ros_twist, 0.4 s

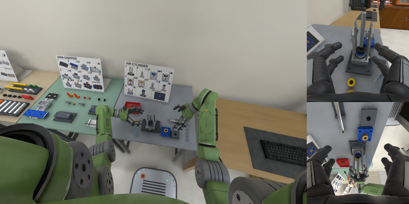R 457 -91 179, 0 41 -91, -100 0 0, 119, tips 18 -68 146, 18 68 147, -18 68 147, -18 -68 147. L 463 150 120, 12 -94 -31, -99 -12 0, 72, tips 18 44 146, 18 -44 146, -18 -43 146, -18 44 147. Base. Camera 105 10 822, 58 8 -81, 14 -99 0

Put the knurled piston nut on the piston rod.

right_twist: {linear: {x: 0.000, y: 0.000, z: 0.000}, angular: {x: 0.00, y: 0.00, z: 0.00}}
right_gripper: {position: 0.120}
right_thumb: {thumb_x: 0.000, thumb_y: 0.000, thumb_z: 0.000}
right_index: {index_x: 0.000, index_y: 0.000, index_z: 0.000}
right_middle: {middle_x: 0.000, middle_y: 0.000, middle_z: 0.000}
right_ring: {ring_x: 0.000, ring_y: 0.000, ring_z: 0.000}
left_twist: {linear: {x: 0.012, y: 0.099, z: -0.044}, angular: {x: -0.08, y: -0.01, z: 0.25}}
left_gripper: {position: 0.055}
left_thumb: {thumb_x: 0.000, thumb_y: -0.012, thumb_z: 0.000}
left_index: {index_x: 0.000, index_y: 0.011, index_z: 0.000}
left_middle: {middle_x: 0.000, middle_y: 0.011, middle_z: 0.000}
left_ring: {ring_x: 0.000, ring_y: -0.009, ring_z: 0.000}
cmd_vel: {linear: {x: 0.000, y: 0.000}, angular: {z: 0.000}}
